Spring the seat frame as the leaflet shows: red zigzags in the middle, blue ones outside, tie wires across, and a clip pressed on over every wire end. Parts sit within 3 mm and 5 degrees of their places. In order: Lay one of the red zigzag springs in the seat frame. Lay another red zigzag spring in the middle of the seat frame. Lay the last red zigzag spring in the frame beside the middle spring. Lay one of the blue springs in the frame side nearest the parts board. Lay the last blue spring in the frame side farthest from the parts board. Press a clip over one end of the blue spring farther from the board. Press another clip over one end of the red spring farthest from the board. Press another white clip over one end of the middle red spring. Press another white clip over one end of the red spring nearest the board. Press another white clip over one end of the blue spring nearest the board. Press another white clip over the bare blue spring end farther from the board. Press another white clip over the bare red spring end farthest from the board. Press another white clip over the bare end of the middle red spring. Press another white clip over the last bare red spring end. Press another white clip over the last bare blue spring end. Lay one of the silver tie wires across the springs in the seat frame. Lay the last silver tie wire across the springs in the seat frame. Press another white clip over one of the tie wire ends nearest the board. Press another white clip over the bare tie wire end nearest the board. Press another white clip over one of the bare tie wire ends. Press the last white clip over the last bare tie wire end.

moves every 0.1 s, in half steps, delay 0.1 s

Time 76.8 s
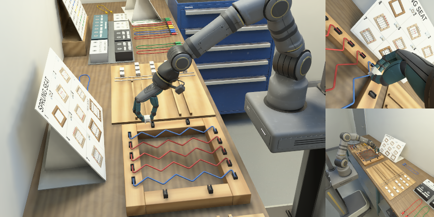C530 R478657504499600503401500486014t513526604i521552605m506552605e573575527

R481506364
R481508364
R482510366
R482512370
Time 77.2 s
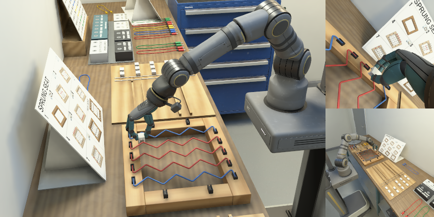C530 R475658480499600503401500486014t513526604i521552605m506552605e570583513

R484514378
R483516390
R486518409
R488522428
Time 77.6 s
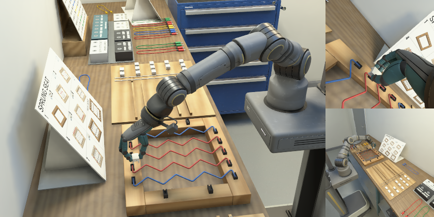C530 R472661459500600503401500486014t513526604i521552605m506552605e565596503

R493520454
R496518475
R497512490
hold
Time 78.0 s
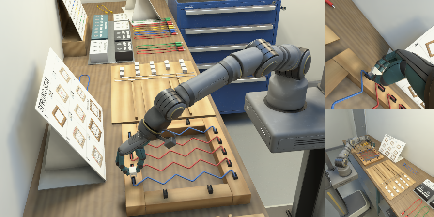C530 R471665451499600503401500486014t513526604i521552605m506552605e561607500

hold
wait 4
R500496504
hold
hold
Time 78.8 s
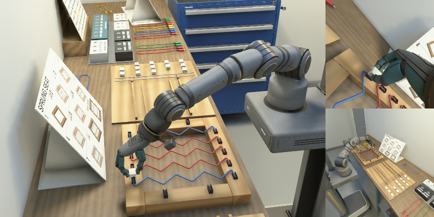C530 R471665450499600502401499486014t513526604i521552605m506552605e561608500

hold
R501500502
R501502502
R501506502503500501500
R503508501504500503500
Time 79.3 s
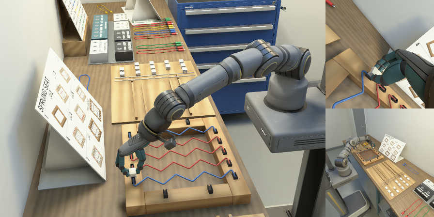C530 R471665450499600502401499486014t513526604i521552605m506552605e561607500

R503512501506500504500
R503512501t503518494i498491498m499491496
R501512502
R499510503
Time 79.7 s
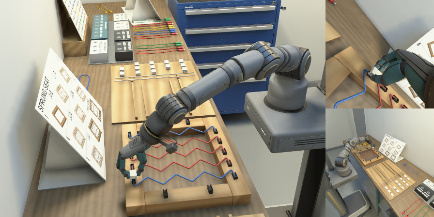C530 R471667450497600505401498486014t513526604i520552605m506552605e562608499

R499510503
R501510502
R501510502
R501510502
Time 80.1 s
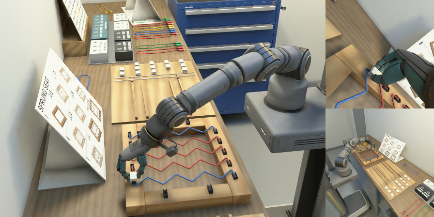C530 R471669450497600506401498486014t514526604i520552606m506552604e562609499

R501510502
R501510502
R501508502
R501508502500500500500
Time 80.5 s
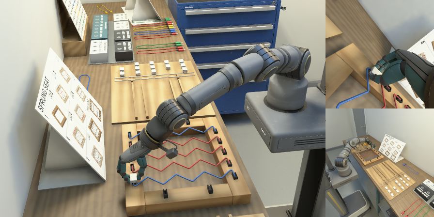C530 R471671450497600506401498486014t514526604i520552606m505552604e562610498

hold
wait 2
R502500499t501509497i499495498m500495498
R501492502t501500500i500499500m500499500
R504482512t500499500i500501500m500501500
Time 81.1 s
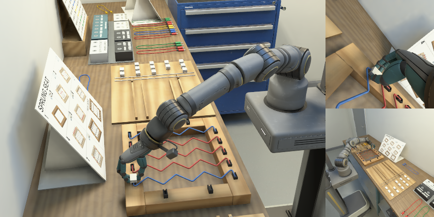C530 R471671451497600506401498486014t513525604i520552606m506552604e562610498

R504474527t500498500i500502500m500502500
R506468553t500498500i500502500
R510470578t500497500i500502499m500502499
R513476601t500494500i500507500m500506500
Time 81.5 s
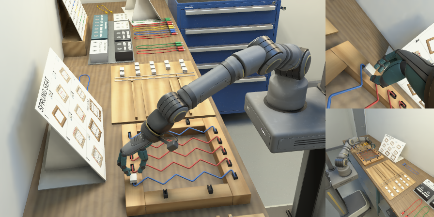C530 R472666458497600505401498486019t514523604i520555606m506555605e565601501

R514480618t499495500
R516484631i500504500
R516488635m500502501
R516490635
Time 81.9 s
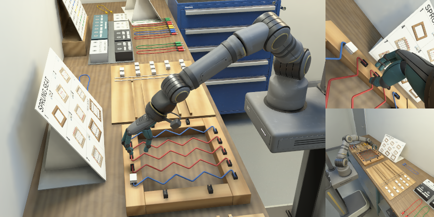C530 R474664476496600505401497486029t513518604i520561606m506560605e568590507

R516492635
R516494635499500498500
R519494636
R519494636
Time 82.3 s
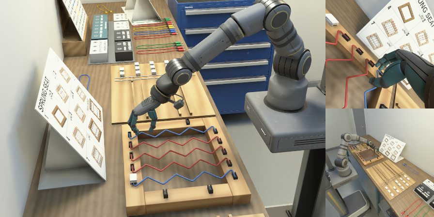C530 R477662499497600505401497486030t513518604i520561606m506561606e570579519

R519496636
R517498637
R515498638499500498500
R516498635
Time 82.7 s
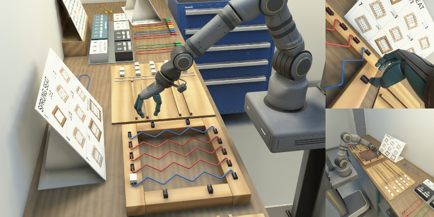C530 R480662523497600505401498486030t513518604i520561606m506561606e572573533

R515498633
R516498635499500498500
R515498638
R516500640
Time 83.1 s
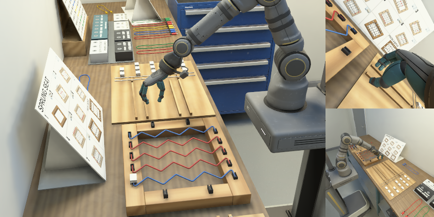C530 R483662545498600504401498486030t513518604i520561606m506561606e574571548

R518500639
R517502637499500498500e507506555
R517502637
R517504637
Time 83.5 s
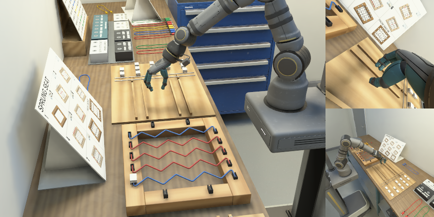C530 R486662569498600503401499486030t513518604i520561606m506561606e576571560

R517504637
R517506637
R516506635499502498500
R516508635
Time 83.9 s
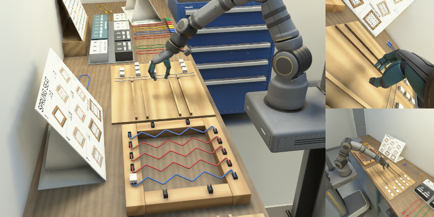C530 R489663593499600503401499486030t513518604i520561606m506561606e575574569

R518510634
R518512634500500500500
R517512632
R517514632
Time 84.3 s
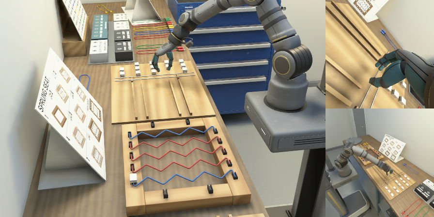C530 R492664616500600502401500486030t513518604i520561606m506561606e574580579

R515518629
R516520622500500500500
R512522608
R511524589
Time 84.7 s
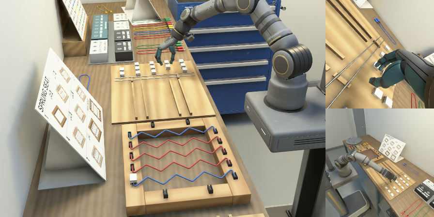C530 R494667638500600502401500486030t513518604i520561606m506561606e571591590

R509528567
R505526542
R503522523
hold
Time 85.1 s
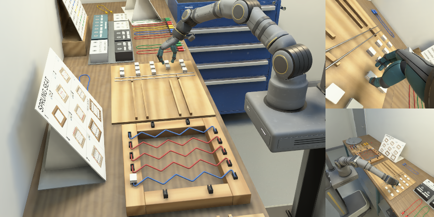C530 R496672649500600502401500486030t513518604i520561606m506561606e569602597

R499506503
hold
hold
hold
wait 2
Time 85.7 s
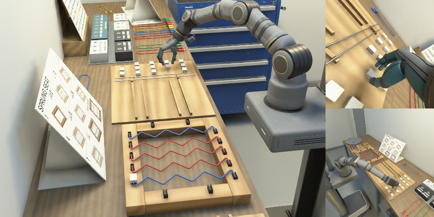C530 R496673650500600502401500486030t513518604i520561606m506561606e569604598

R499498498
R498500496
hold
R499500498
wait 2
R500504500500502500500
R500510500
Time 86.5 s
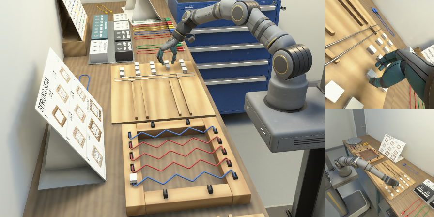C530 R496673650500600502401500486030t513518604i520561606m506561606e569604598

R500518500
R500520500500502500500
R500518500
R500512500
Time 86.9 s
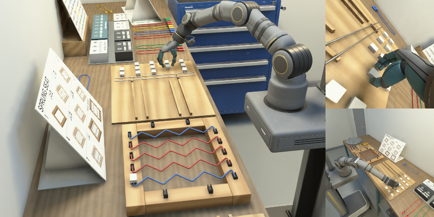C530 R496676650500600502401500487030t513518604i520561606m506561606e569605598

hold
hold
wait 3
Rt500505500i500494500m500494500
hold
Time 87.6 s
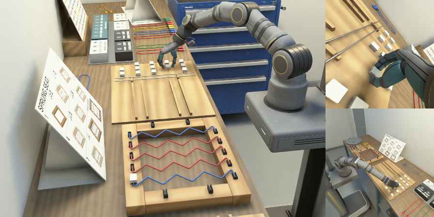C530 R496677650500600502401500487030t513518604i520561606m506561606e569605598

Rt500505500i500494500m500494500
Rt500504500i500494500m500494500
Rt500504500i500494500m500494500
Rt500504500i500494500m500494500
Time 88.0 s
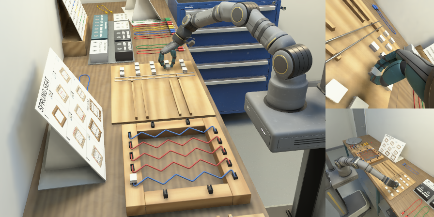C530 R496677650500600502401500487017t513523605i520553606m506553606e569605598

Rt500503499i499498499m499498499
Rt501511497i499495498m499495497
Rt501518494i498493497m499493496
Rt502520493i499491497m500491496
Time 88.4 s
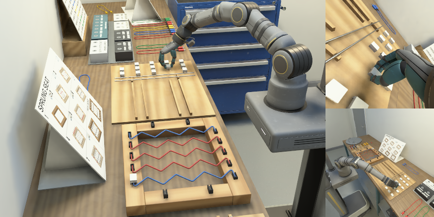C530 R496677650500600502401500487015t513524605i520551605m505551605e569605598

Ri498490497m500491496
hold
R500496500m499490496
R500490500
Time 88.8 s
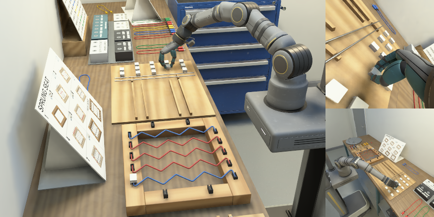C530 R496677650500600502401500487014t513525604i520551606m506551605e569605598

R498478496
R497466490
R494454474
R492448453
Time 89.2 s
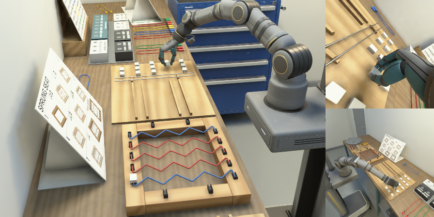C530 R496673649499600502401500488014t513525604i519551606m506551606e569603597

R487448426
R485454403
R485460385
R485468376
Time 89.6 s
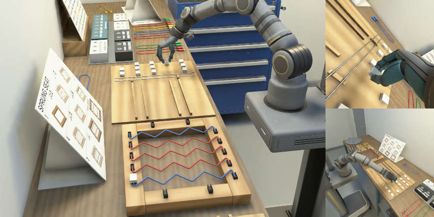C530 R494665636499600502401499488014t513525604i519551606m506551606e571592591

R482474370
R480478367
R478482366
R478484366
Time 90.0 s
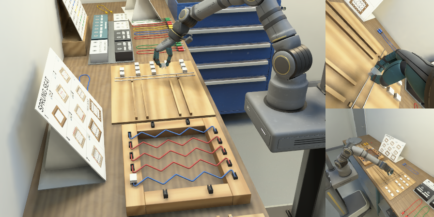C530 R491661614499600503401500488014t513525604i519551606m506551606e574580580

R478486368t500518494
R480490367
R480492367
R480494367
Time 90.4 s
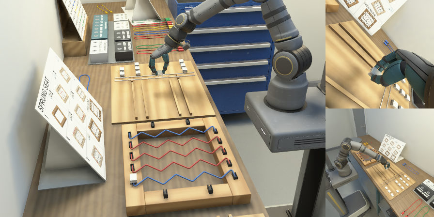C530 R487658591499600502401500488014t512525604i519551606m506551606e575574569

R480494367
R482494366
R482496366
R479496365498500501500
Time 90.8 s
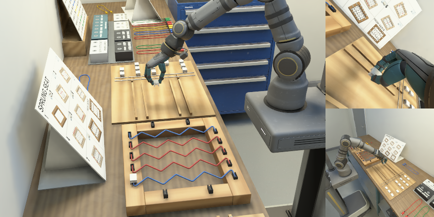C530 R484658567500600502401500488014t512525604i519551606m506551606e576571560

R478498366
R476498367
R478500366
R479500365
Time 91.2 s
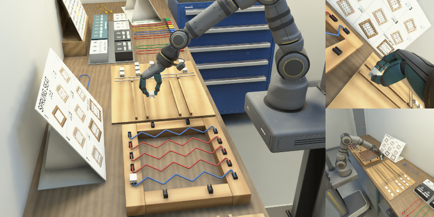C530 R480657544499600502401500488014t512525604i519551606m506551606e574570550

R481500364
R481500364
R481502364t502519494
R479504365
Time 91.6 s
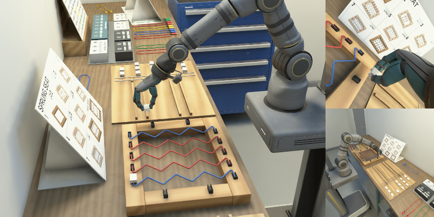C530 R477657521499600502401500488014t512525604i519551606m506551606e571572539

R480504367
R482506366
R482508366
R482510366
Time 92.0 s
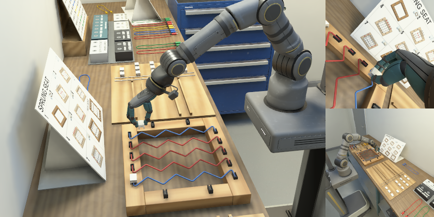C530 R474658497500600502401500488014t512525604i519551606m506551606e568578526

R481514373
R484518383
R486520400
R489522420
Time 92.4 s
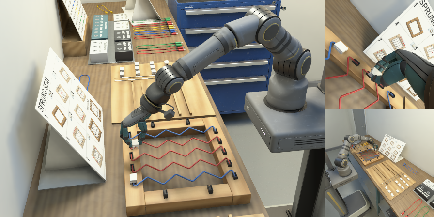C530 R471661475500600502401500488014t512525604i519551606m506551606e564587514

R492520444
R495518467
R496514484
hold
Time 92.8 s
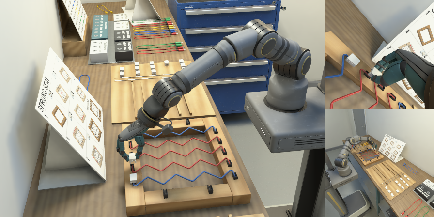C530 R469665465499600502401500488014t512525604i519551606m506551606e561595508

hold
Rt503519493
hold
hold
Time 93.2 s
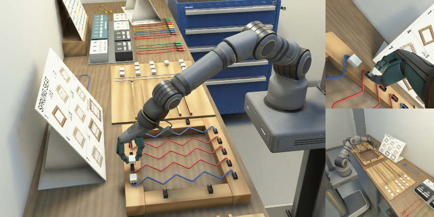C530 R469666465499600502401499488014t512525604i519551606m506551606e561596508

hold
hold
R500498504
hold
R500498504
